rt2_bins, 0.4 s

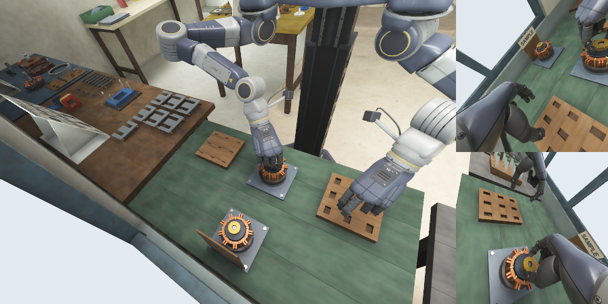R 426 1 896, 0 0 -100, 67 74 0, 13, tips 9 27 124, 21 67 125, 7 44 69, -9 41 62, -21 40 56. L 464 242 922, 0 0 -100, -91 43 0, 64, tips 15 -7 124, 23 -86 125, 6 -86 125, -10 -40 66, -21 -39 60. Base. Camera 780 165 1441, -46 -45 -77, -53 83 -17

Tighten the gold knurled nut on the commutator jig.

0 128 128 128 128 128 128 208 129 117 130 125 138 130 128 128 128 128 128 128 128 128 128 128 128 128 128 128 128 84 128 128 128 128 128 128 128 128 128 128 128 128 128 128 128 128 128 128
